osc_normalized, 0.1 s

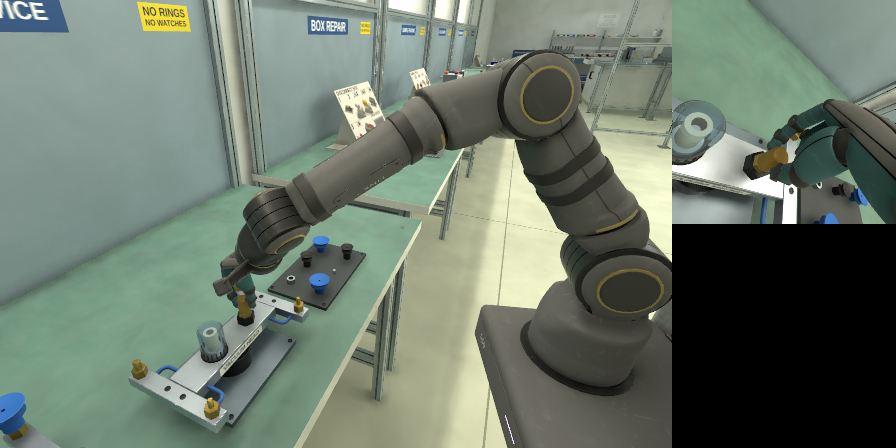R 581 10 922, 0 -2 -100, 77 -64 2, 2, tips 4 28 104, 21 48 105, 5 38 58. Base. Camera 374 424 1301, 12 -87 -48, -99 -13 0

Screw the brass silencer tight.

[0.000, 0.000, 0.000, 0.000, 0.000, 0.000, 1.00, 0.007, 0.003, -0.001, 0.000, 0.000, 0.000, 0.000, 0.000, 0.000, 0.000, 0.000, 0.000]
